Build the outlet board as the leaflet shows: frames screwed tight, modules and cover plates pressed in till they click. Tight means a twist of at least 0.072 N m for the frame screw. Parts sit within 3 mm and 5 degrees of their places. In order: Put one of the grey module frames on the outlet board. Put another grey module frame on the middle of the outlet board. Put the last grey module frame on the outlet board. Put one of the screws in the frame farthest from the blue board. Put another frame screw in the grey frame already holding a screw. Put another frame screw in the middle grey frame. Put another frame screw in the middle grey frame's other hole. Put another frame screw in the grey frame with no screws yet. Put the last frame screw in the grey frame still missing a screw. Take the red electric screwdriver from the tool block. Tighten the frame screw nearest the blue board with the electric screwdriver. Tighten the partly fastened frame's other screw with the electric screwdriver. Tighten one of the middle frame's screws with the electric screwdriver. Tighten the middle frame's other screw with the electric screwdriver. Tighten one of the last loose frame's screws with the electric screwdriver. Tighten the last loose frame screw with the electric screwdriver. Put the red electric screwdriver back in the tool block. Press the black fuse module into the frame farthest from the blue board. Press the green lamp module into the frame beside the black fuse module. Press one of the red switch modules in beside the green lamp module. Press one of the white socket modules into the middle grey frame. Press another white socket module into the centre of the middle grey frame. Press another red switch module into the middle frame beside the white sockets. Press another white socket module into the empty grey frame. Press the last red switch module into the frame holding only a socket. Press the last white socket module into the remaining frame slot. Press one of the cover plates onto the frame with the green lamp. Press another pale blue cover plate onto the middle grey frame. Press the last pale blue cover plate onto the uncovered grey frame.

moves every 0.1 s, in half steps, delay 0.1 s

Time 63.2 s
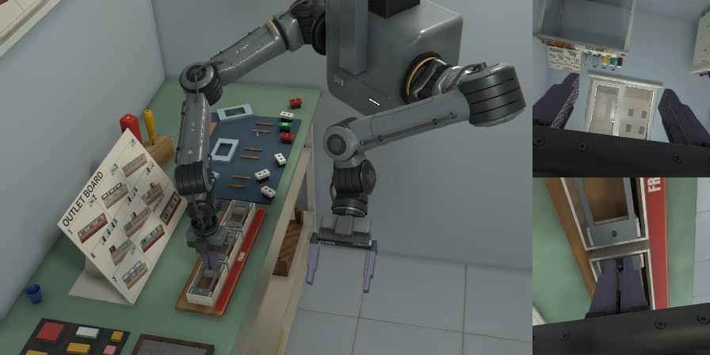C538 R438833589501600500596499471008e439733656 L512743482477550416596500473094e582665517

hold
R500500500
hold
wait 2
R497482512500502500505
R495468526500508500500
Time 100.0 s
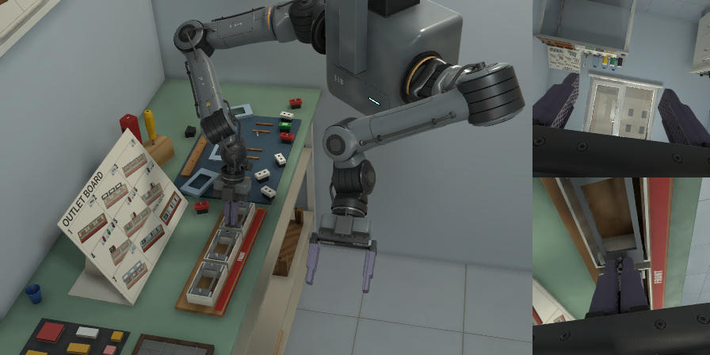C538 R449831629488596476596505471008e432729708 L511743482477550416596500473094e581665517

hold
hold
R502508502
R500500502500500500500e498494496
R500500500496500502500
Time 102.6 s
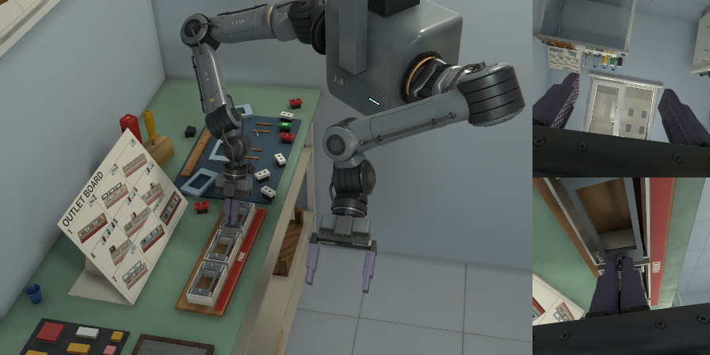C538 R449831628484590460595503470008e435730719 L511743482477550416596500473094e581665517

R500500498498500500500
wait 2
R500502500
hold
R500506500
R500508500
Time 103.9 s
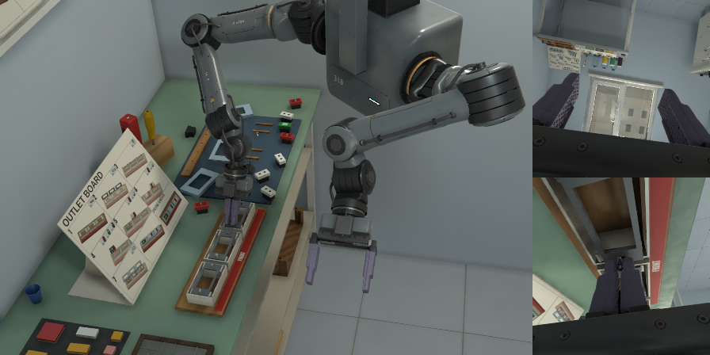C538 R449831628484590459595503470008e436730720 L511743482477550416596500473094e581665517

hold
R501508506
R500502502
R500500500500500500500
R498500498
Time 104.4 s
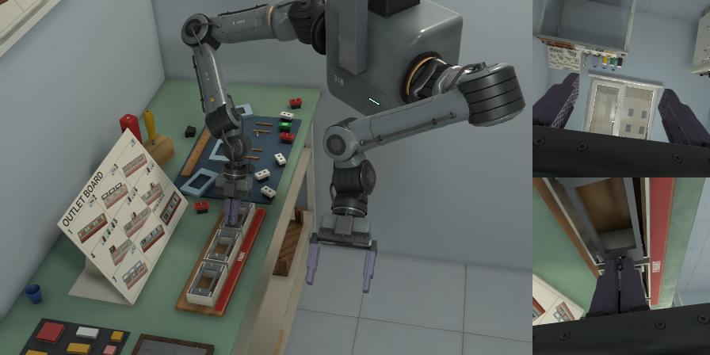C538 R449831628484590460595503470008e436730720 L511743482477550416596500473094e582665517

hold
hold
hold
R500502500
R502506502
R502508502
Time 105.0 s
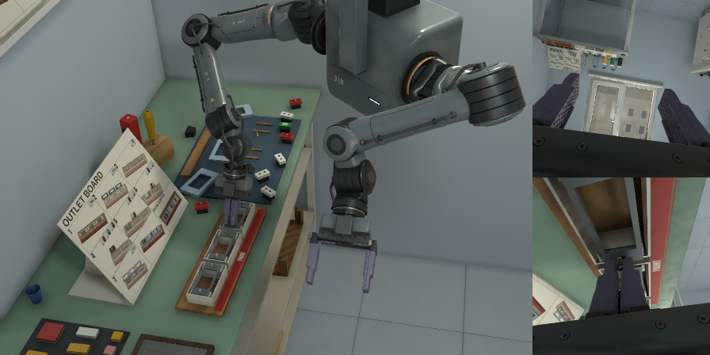C538 R449831628484590459595503470008e436730720 L511743482477550416596500473094e582665517

R502510502500500500500
R502514502
R503516508
R505518513
hold
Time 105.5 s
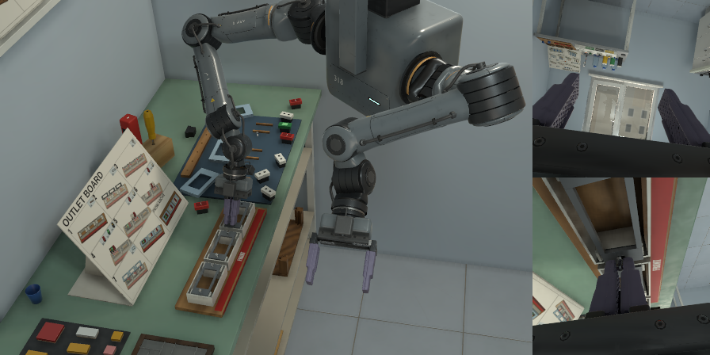C538 R449831628484589457595503470008e436730721 L511743482477550416596500473094e581665517

hold
R505518513
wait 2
R503510508
R502502504e495496489
R500498498500500500500e495492493
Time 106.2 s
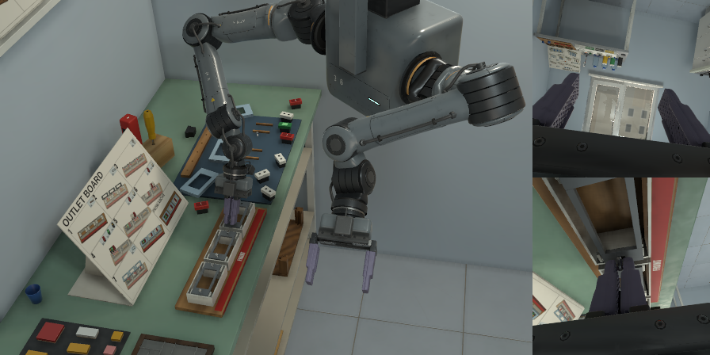C538 R449831629484589458595503470008e437730722 L511743482477550416596500473094e581665517

R502498496496500502500e500498500
Re502500504
hold
hold
R500502500
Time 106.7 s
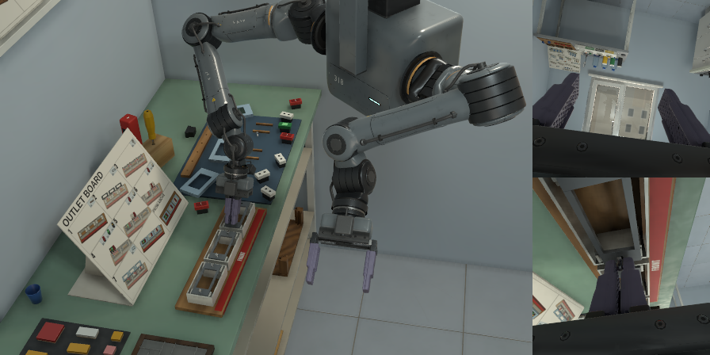C538 R449831628483589457595503470008e436730721 L512743482477550416596500473094e582665517

R500504500
R500506498
R500508498
R500510500
R501512506
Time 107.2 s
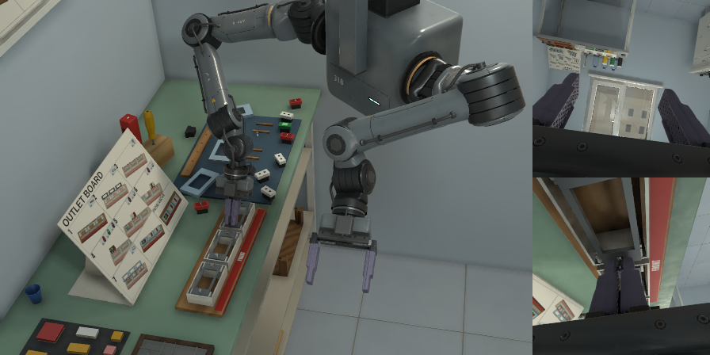C538 R449831628483589457595503470008e436730721 L511743482477550416596500473094e582665517

R503512512
hold
R503514510
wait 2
R503510508
R501506506
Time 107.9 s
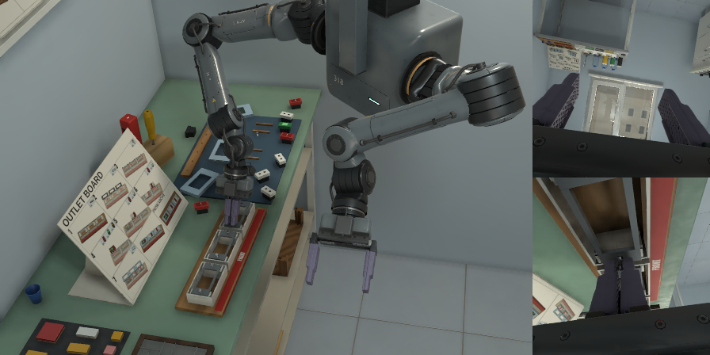C538 R449831628483588456595503470008e437730722 L511743482477550416596500473094e581665517

R502502502
R502498500
R502492500
R500486500
R500478500
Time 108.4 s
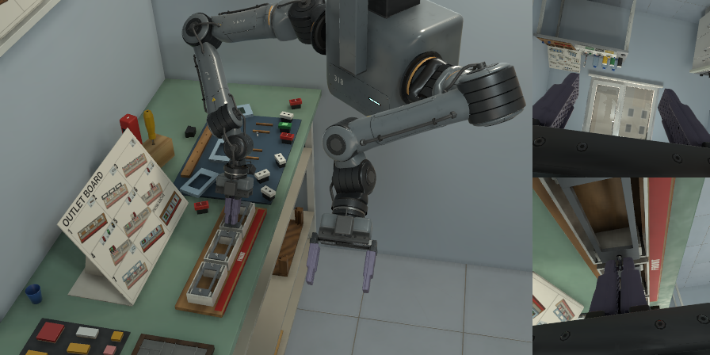C538 R450830628483589457595503470008e436730722 L512743482477550416596500473094e582665517

R500474498
R500484500
hold
hold
hold
R500490500
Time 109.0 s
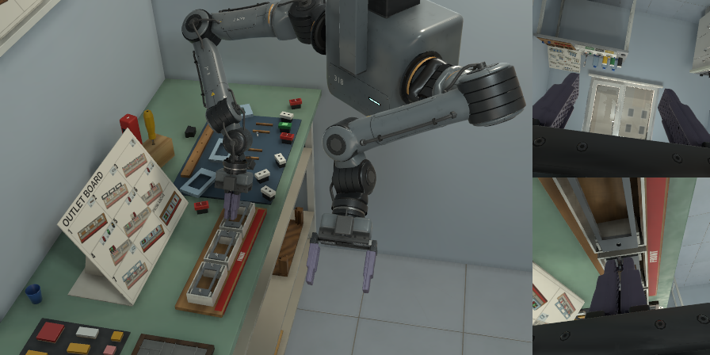C538 R450826628483589457595503470008e436728723 L512743482477550416596500473094e582665517

R500480500
R500480500
R500484500
R500490498
hold
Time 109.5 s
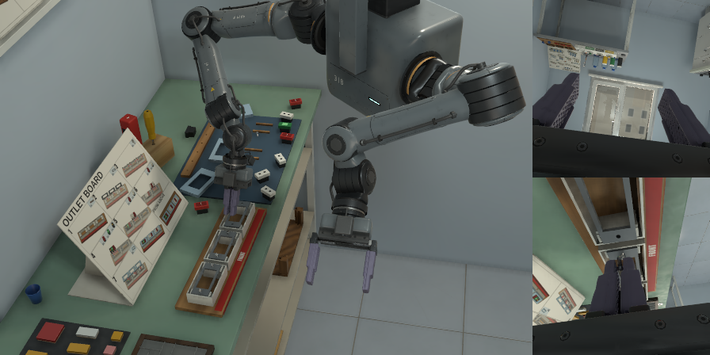C538 R450822628483589457595503470008e436726724 L512743482477550416596500473094e582665517

hold
hold
B498504500
B494514500
B487527500
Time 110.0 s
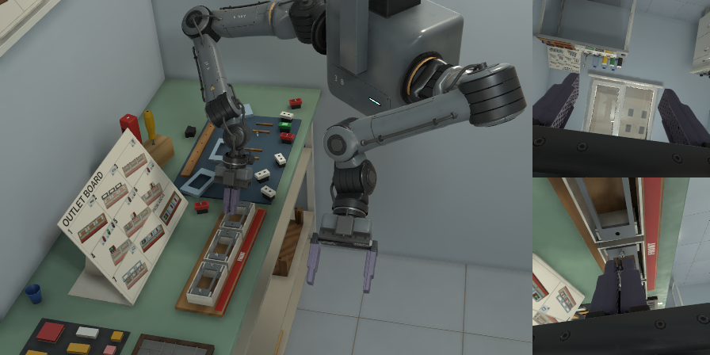C538 R450821628483589457595503470008e437726723 L512743481477550417596500473094e582665516

B481539500
R506502499 B477546500
B476549500
B477546500
B481538500
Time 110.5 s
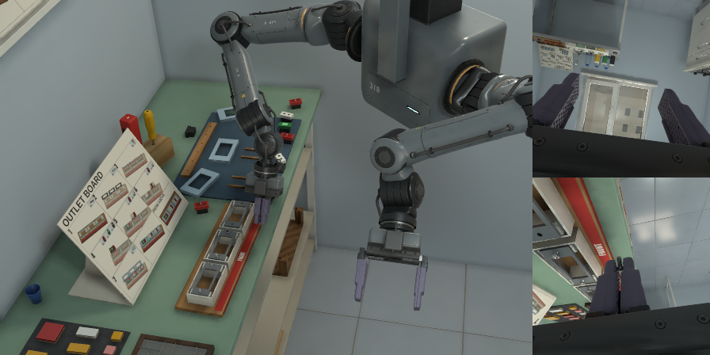C538 R474821615484589457595503470008e457726712 L536743468477550416596500473094e603665505

B487526500
B494512500
hold
hold
hold
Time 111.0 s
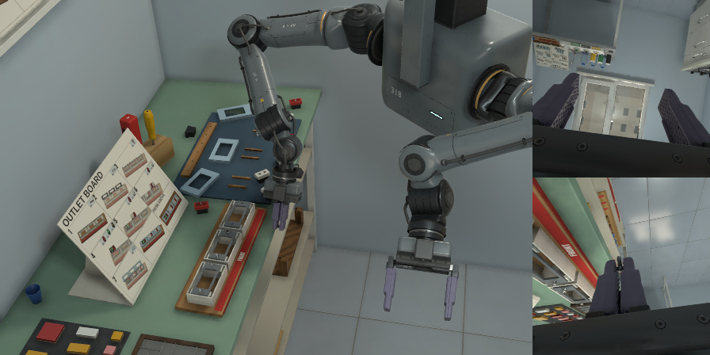C538 R483821610483589457595503470008e470726705 L545743463477550417596500473094e615665498

hold
hold
hold
R497500512498506502500
R494500523498514504500
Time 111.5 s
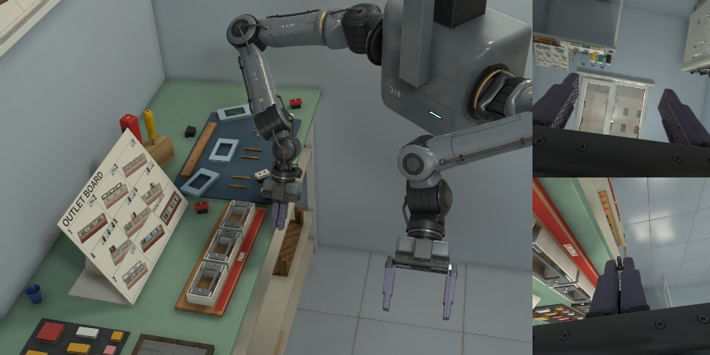C538 R483821610483589457595503470008e469726705 L545743463477550416596500473094e615665498

R492502541495524506500
R489504551493530509500
R488506557493534509500
R486506557491534509500
R486508557491534511500
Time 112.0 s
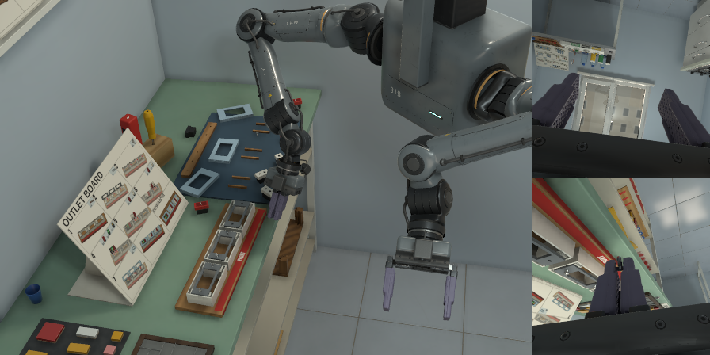C538 R480822623466585459583507445008e476727717 L545743463477550417596500473094e615665498

R486508559493534511500
R486508557493534509500
R486508557493534509500
R484506559493536511500
R484506561491536511500
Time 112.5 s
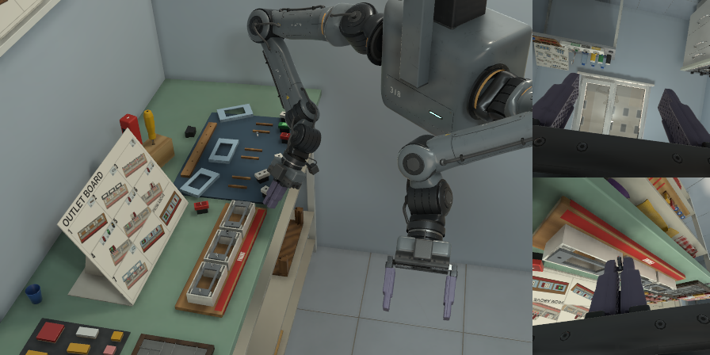C538 R476824637448579467563509423008e483730725 L545743463477550417596500473094e615665498

R484508561491534511500
R484508561493534511500e517548494
R486508559493536511500e524556496
R488508559493536511500e526552499
R487506547495530510500e524544498
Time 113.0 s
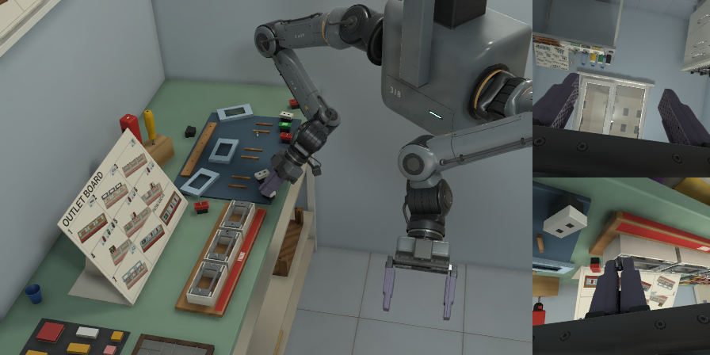C538 R472827657431571483530507405008e487740726 L545743463477550416596500473094e615665498

R487506531495522508500e535538509
R488506523495520508500e552540523
R487508527495522508500e564540528
R485510529495522508500e570538527
R485512529493524507500e570538523
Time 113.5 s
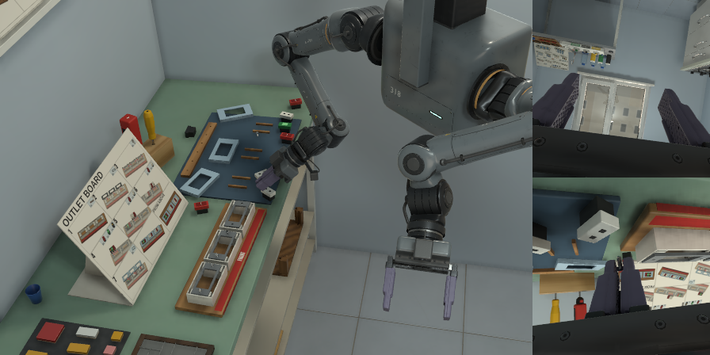C538 R469829666424565497507504400008e499750730 L545743463477550417596500473094e615665498

R472520535495520506500e550518521
R456532540498512504500e518488520
R450534533
R460530518
R477518506
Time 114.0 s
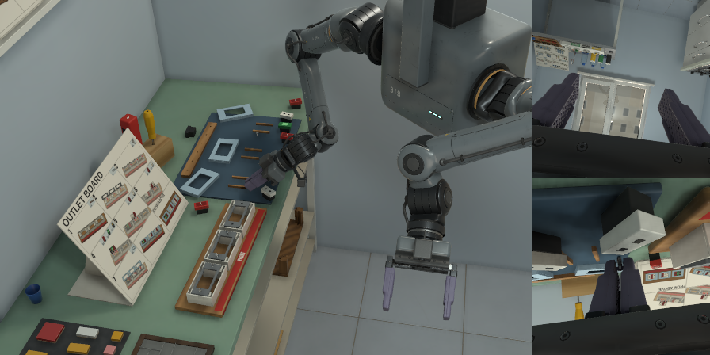C538 R459836675422562505495501400008e509752735 L545743463477550417596500473094e615665498

R494506501
hold
hold
R498506498
R498512498
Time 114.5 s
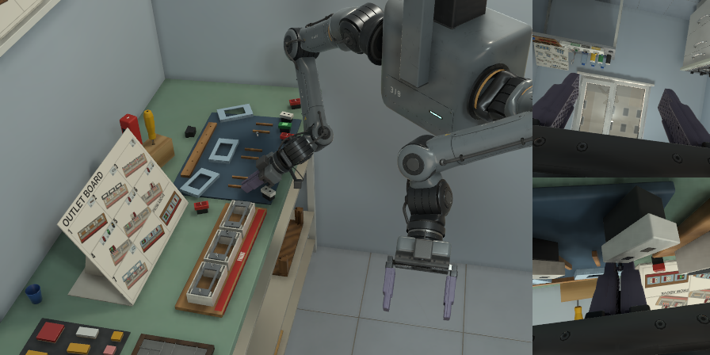C538 R457838676422563504495501400008e508751735 L545743463477550416596500473094e615665498

hold
R500502500
hold
hold
R500504500
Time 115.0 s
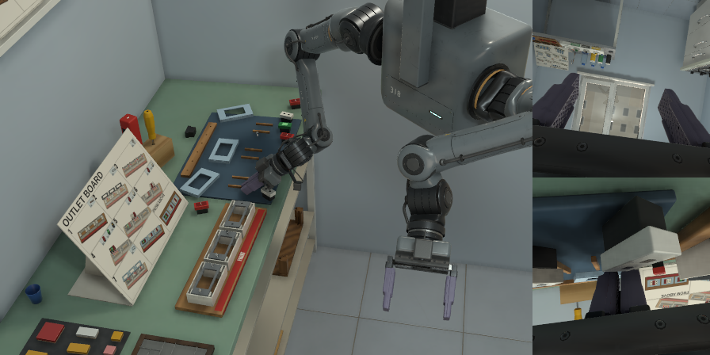C538 R457839675422563504495501400008e508752735 L545743463477550416596500473094e615665498

R500506500
R500504498
R500504500
hold
R502502502
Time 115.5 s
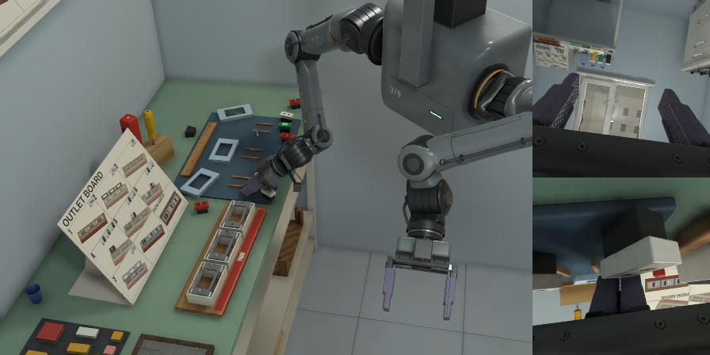C538 R457840675422563504495501400008e508753735 L545743463477550416596500473094e615665498

R502502500
hold
hold
hold
R500500500500502500514
R500500500500502500512
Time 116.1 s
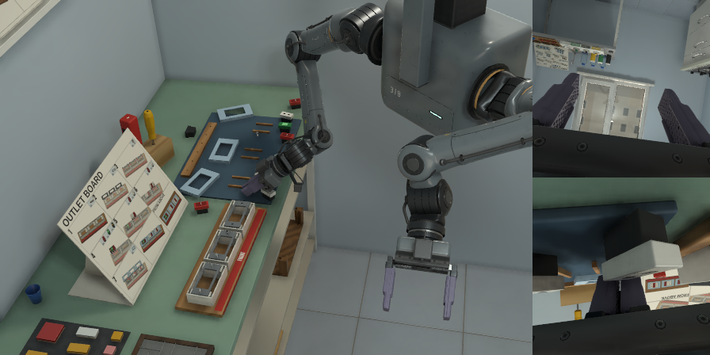C538 R457841675422563504495501400008e508753735 L545743463477550416596500473094e615665498

hold
hold
hold
hold
hold
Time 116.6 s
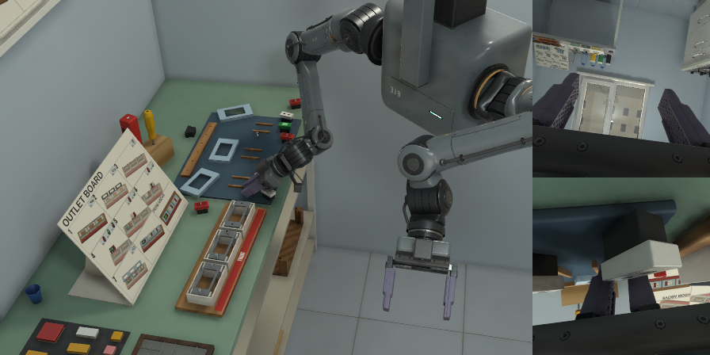C538 R457841675422563505494501400020e509753734 L545743463477550416596500473094e615665498

hold
R504494500
R508488499
R512478499
R518470500
R526464499
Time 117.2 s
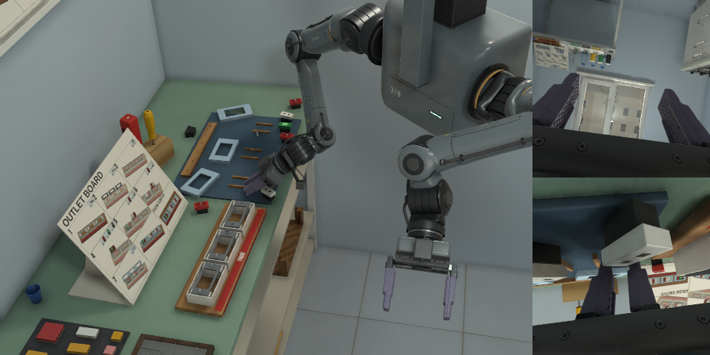C538 R459837675422563505494501400020e509752735 L545743463477550416596500473094e615665498

R532464497502498500500
R522476496507488493500e502478516
R509488495509478487500
R500494496512472485500
R498498496512470481500
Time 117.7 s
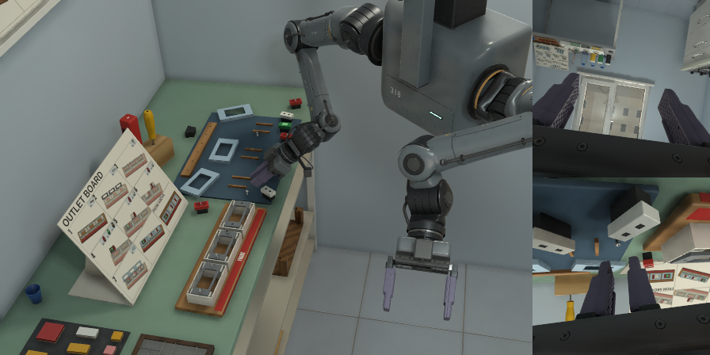C538 R465830674426568499506506400020e508746739 L545743463477550417596500473094e615665498

R498500496512470481500
R498500498514470481500
R500502498514470479500
R498502500512470479500
R496502502512470481500
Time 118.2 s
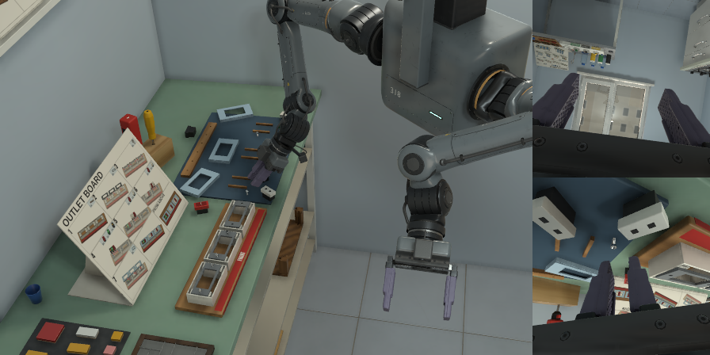C538 R464830673441580490536515408020e497723740 L545743463477550416596500473094e615665498

R494502501514470481500
R494502501514472479500
R492502499512472479500
R492502499512470481500
R492500501514470481500
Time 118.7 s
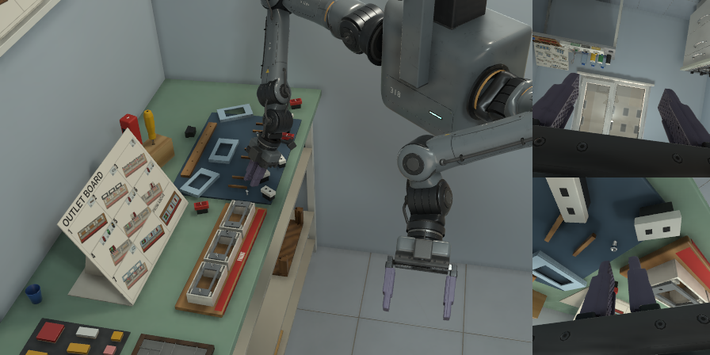C538 R463831673460590486563516424020e494713739 L545743463477550416596500473094e615665498

R492502501514472479500
R492504501514472479500
R494504501514470481500
R494502501514470481500
R494502501512470481500
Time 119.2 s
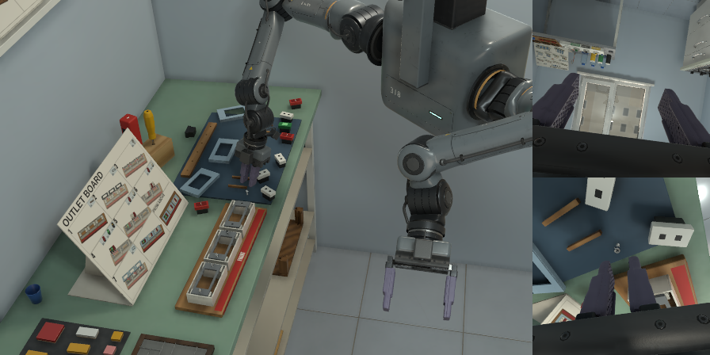C538 R461832674480598490584512448020e493717738 L545743463477550416596500473094e615665498

R494502501512470481500
R496504504514472483500
R496504504512476485500
R494510503509484489500
R490514501507490495500
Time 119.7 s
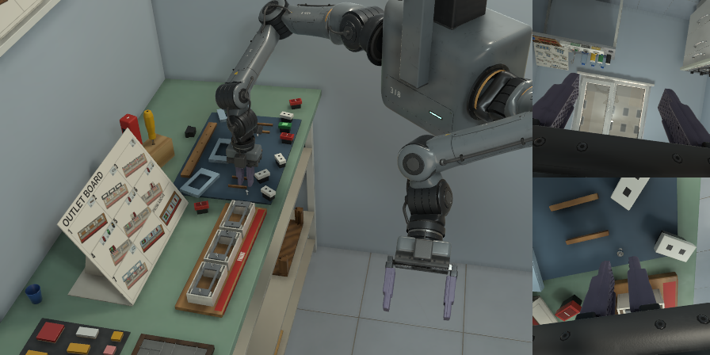C538 R459832674498600498596501472020e491729734 L545743463477550416596500473094e615665498

R494512499
hold
R500500502500500500500
R500500500
R500502500
R502514500500500498500
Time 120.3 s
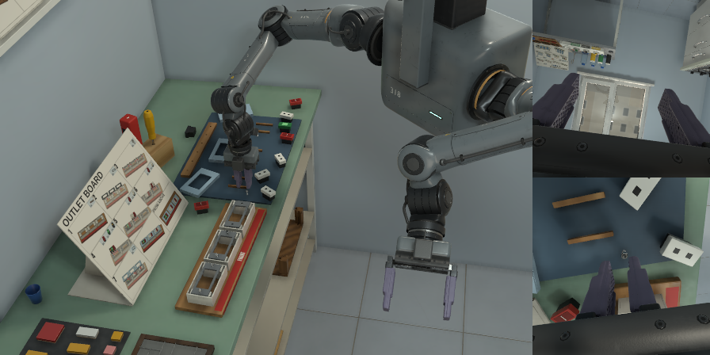C538 R458834674500600500597500475020e491733732 L545743463477550416596500473094e615665498

R506526499
R506528499500500498500
R504522500
R500516500
R500510500
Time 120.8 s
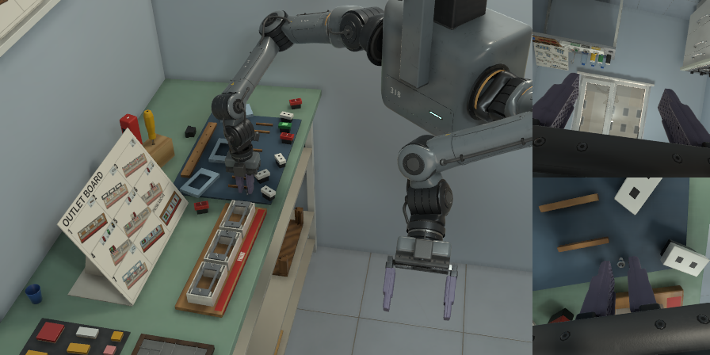C538 R459839674501600500597499475020e491737731 L545743463477550416596500473094e615665498

R500506500
R500504500
hold
hold
R500500502500500500480
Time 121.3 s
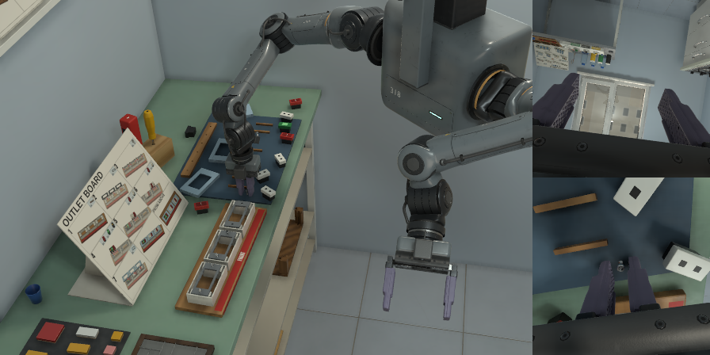C538 R459842674501600500597499475020e491738731 L545743463477550416596500473094e615665498

hold
R500500500
hold
hold
hold
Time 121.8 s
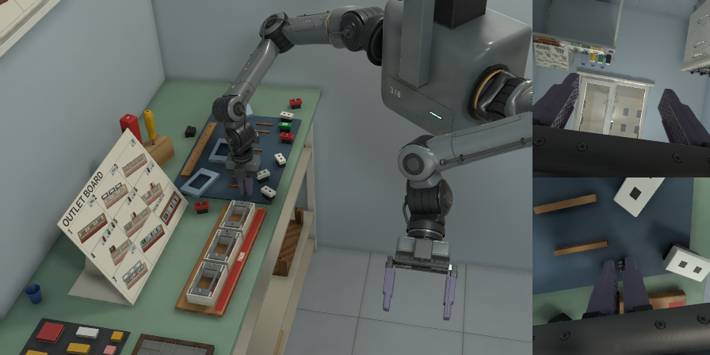C538 R459842674501600500597499475012e491738731 L545743463477550416596500473094e615665498

hold
R500492500
R500482500
R500470500
R500464500
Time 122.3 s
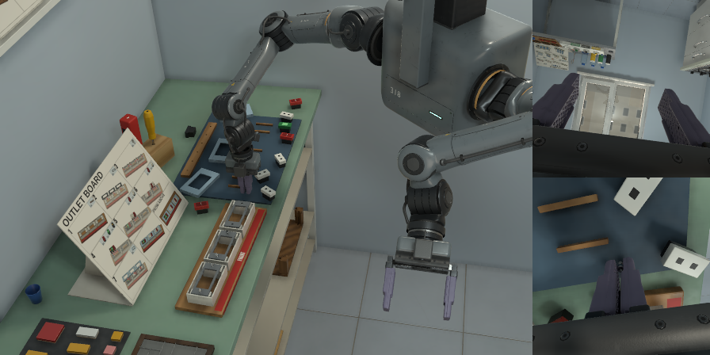C538 R459839674501600500597499475008e491737731 L545743463477550416596500473094e615665498

R500466500
R500474500
R500488498
hold
R500500500
